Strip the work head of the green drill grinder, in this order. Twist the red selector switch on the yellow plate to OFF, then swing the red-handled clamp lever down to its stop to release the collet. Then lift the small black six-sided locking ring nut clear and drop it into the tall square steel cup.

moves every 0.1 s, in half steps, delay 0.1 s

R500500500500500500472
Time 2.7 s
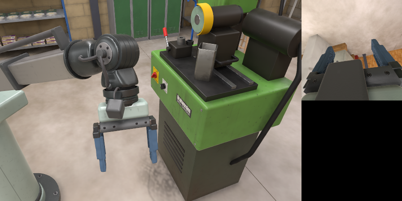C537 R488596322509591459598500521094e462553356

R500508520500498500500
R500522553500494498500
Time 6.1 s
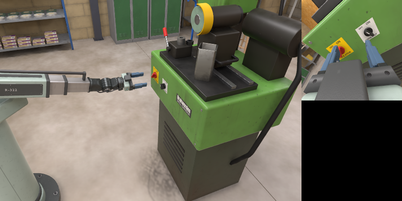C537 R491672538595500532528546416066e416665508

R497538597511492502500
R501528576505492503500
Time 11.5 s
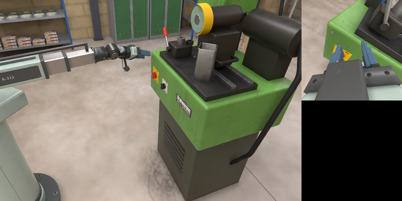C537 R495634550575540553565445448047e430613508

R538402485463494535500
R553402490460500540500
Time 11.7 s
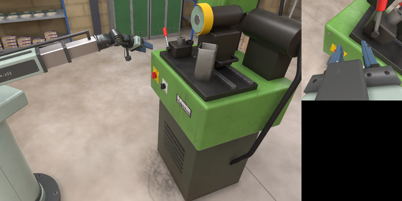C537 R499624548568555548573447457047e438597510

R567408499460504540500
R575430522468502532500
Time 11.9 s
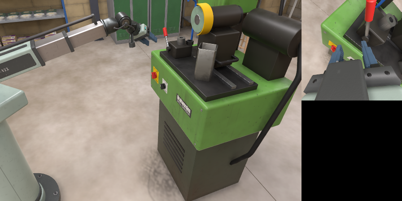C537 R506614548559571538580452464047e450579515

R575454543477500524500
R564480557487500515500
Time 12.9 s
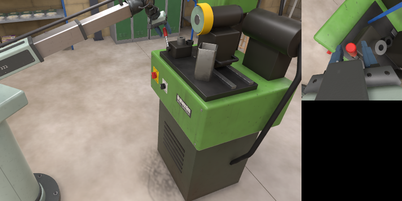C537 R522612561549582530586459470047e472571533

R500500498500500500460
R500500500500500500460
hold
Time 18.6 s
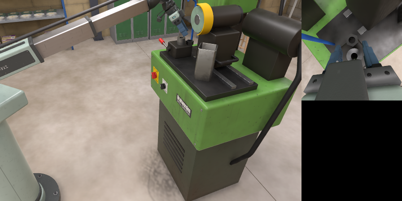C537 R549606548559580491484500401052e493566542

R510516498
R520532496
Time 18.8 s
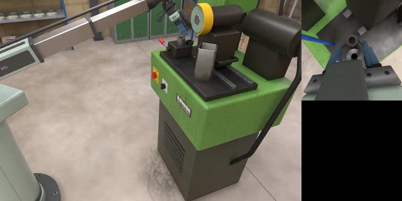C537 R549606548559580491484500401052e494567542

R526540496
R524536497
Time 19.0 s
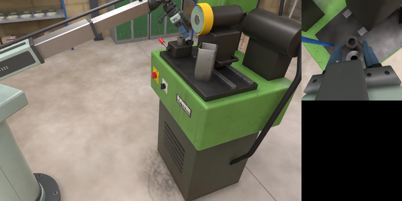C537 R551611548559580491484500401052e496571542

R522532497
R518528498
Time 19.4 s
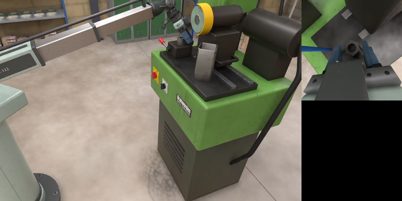C537 R555617547559580491485500401052e500576541

R506506499
hold
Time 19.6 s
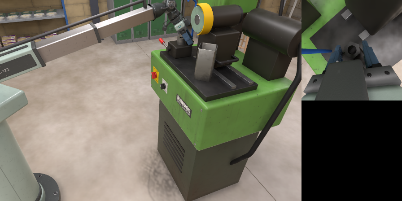C537 R556618547559580491485500401052e501577541

hold
hold
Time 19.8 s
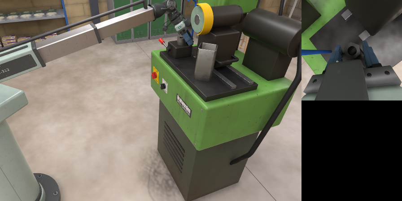C537 R557618547559580491485500401052e501577541

R500500500500500500460
R500500500500500500460
R500500500500500500460
hold
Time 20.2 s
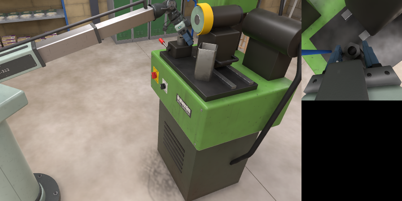C537 R557618547559580491485500401046e501577541

R500500500500500500460
R500500500500500500463
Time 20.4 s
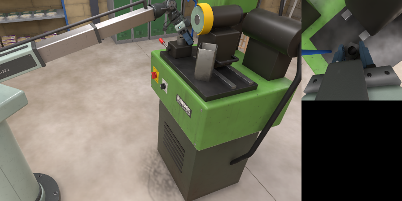C537 R557618547559580491485500401036e501577541

hold
hold
R499490496
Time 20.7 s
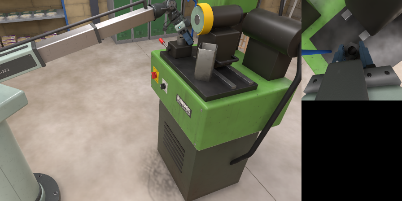C537 R557618547559580491485500401036e501577541

R498474490502502498500
R496460482501502496500
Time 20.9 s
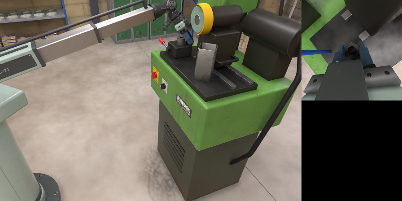C537 R556616546559580491484500401036e500575541

R493456477501500496500
R489456468502498498500
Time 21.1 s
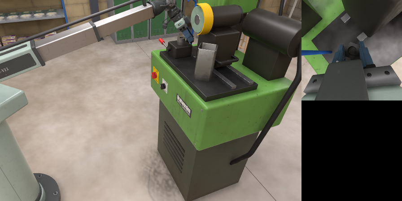C537 R556611544560579491484501401036e499572538

R485456458502496498500
R479456453502494498500
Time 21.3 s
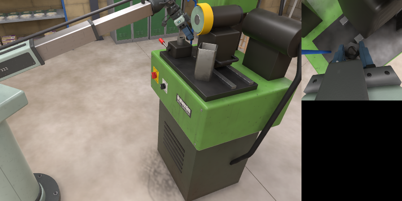C537 R554607539561579492485502401036e497568534

R475460452502490500500
R471464451500486500500
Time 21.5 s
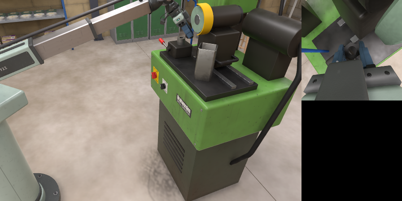C537 R552603535562579495489502401036e494564528

R469468445500482502500
R467472444500482502500
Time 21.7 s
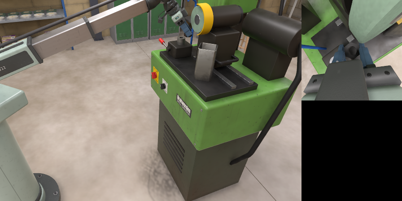C537 R548599529561579499495502400036e491561521

R466474440498482500500
R466476432498480500500
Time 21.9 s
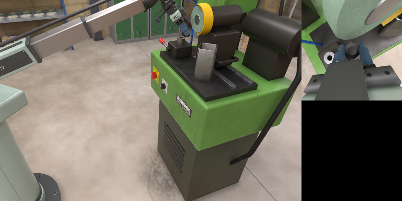C537 R545596523561579503502502400036e487558513

R470478419498478500500
R490484408498478500500
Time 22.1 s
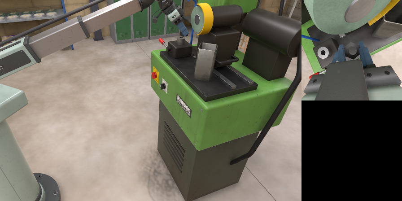C537 R542594515560579507510502400036e484557503

R515488400498476500500
R541496409498478502500
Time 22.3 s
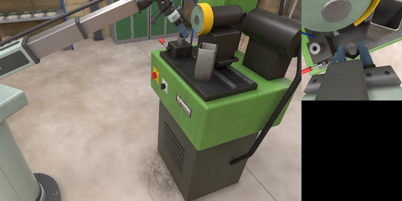C537 R543593504560579512518501402036e485556492

R557498426498478500500
R562500447498482500500
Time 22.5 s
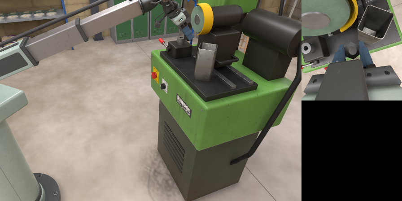C537 R548593496558580516526500403036e492555482

R558500458498486500500
R552500468498492500500
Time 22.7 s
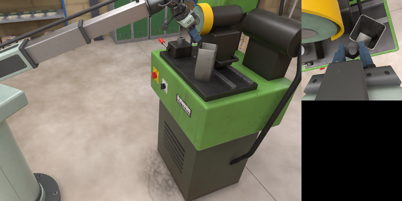C537 R555593492557580519531500405036e499555477

R551502470500494500500
R548504475
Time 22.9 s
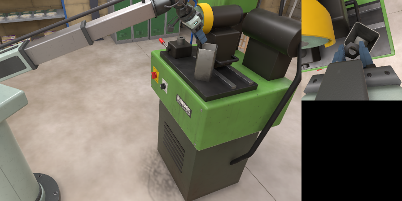C537 R560593489556580520533500406036e504555474

R540506479500500502500
R528506488
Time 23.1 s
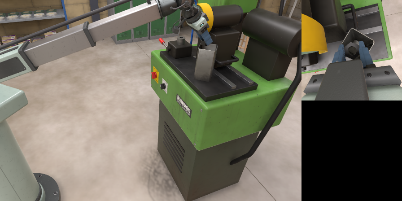C537 R564594486556581520534500406036e509555471

R513504493
hold
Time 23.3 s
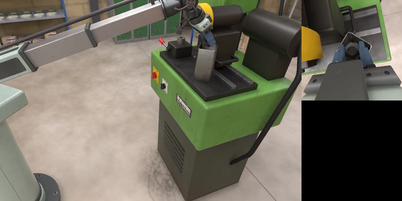C537 R566594485555581520533500406036e511555471

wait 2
R500500500500500500514
R500500500500500500510
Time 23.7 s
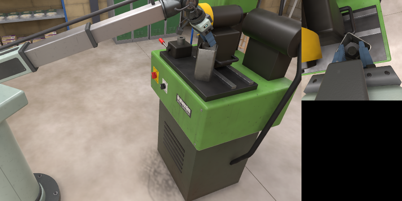C537 R566594485556581520533500406036e510555471

hold
hold
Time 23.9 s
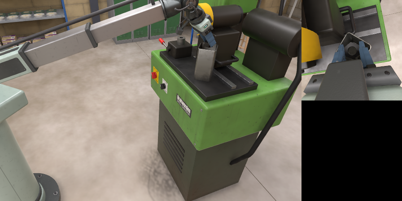C537 R566594485556581520533500406046e510555471

hold
hold
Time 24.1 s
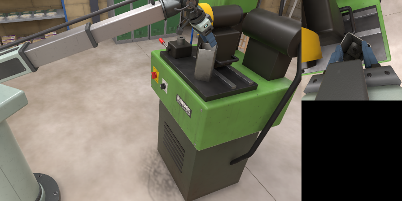C537 R566594485556581520533500406046e510555471

R493490495
R479474486
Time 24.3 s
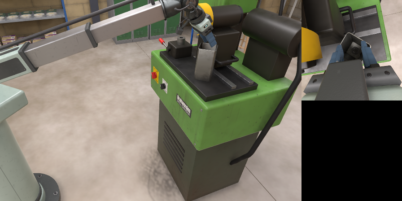C537 R566594485556581520533500406046e510555471

R460456478
R443444474
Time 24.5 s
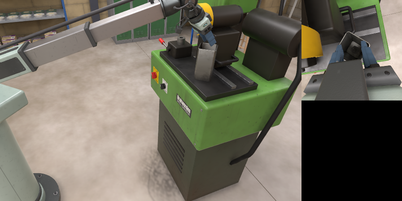C537 R563591484556581520533500406046e506551469

R431438476
R428442479500500502500
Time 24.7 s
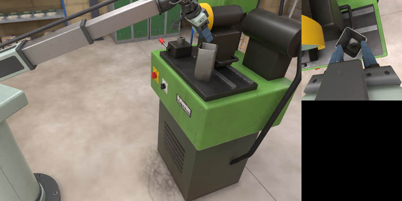C537 R557584481556581520533500406046e500545466

R431450483
R441462484500500500500
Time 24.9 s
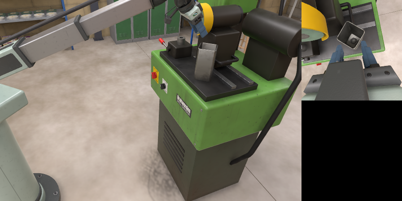C537 R549579479555581520533501406046e493541464

R463476490
R485490495
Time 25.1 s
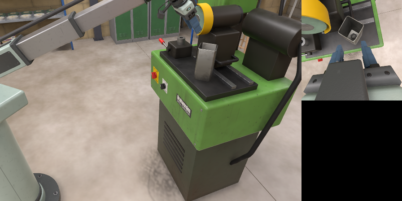C537 R543575477555581520533500406046e488538463

hold
hold
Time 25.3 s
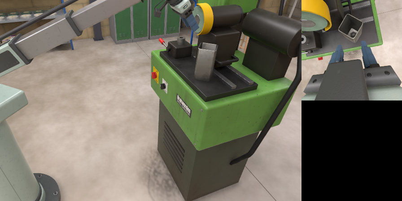C537 R542574477555581520533500406046e488538463

hold
hold
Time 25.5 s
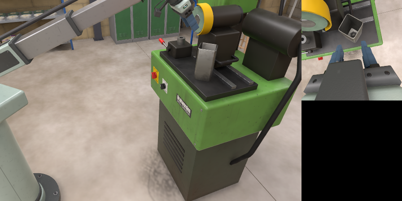C537 R542574477555581520533500406046e488538463

hold
hold
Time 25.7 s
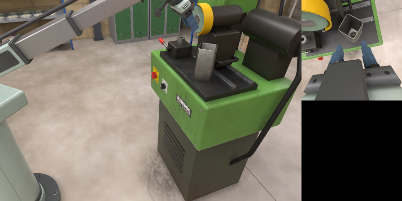C537 R543574477555581520533500406046e488538463

hold
hold
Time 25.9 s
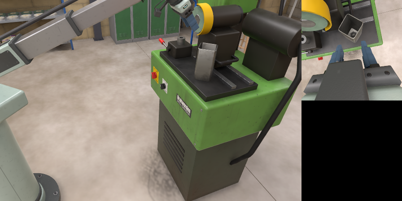C537 R543574477555581520533500406046e488538463

hold
hold
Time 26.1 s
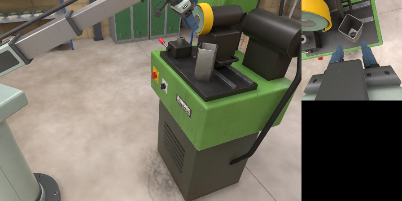C537 R543574477555581520533500406046e488538463

done
